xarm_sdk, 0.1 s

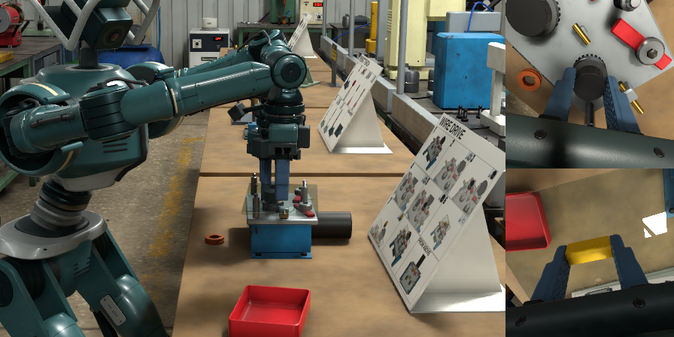R 558 -187 180, 0 0 -100, -36 93 0, 43. L 454 14 115, 0 0 -100, 91 -42 0, 31. Base. Camera 1095 -1500 554, -40 89 -23, 91 41 1
right.set_servo_cartesian([557.8, -186.8, 179.6, -180.0, -0.1, -159.2])
right.set_gripper_position(334)
left.set_servo_cartesian([454.1, 14.4, 114.9, -179.9, -0.1, 65.0])
left.set_gripper_position(236)
base.move(0.0, 0.0, 0.0)

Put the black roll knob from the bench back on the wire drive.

right.set_servo_cartesian([557.6, -186.9, 180.3, -180.0, -0.1, -159.2])
right.set_gripper_position(257)
left.set_servo_cartesian([454.2, 13.0, 112.9, -179.9, -0.1, 37.0])
left.set_gripper_position(0)
base.move(0.0, -0.2, 0.0)
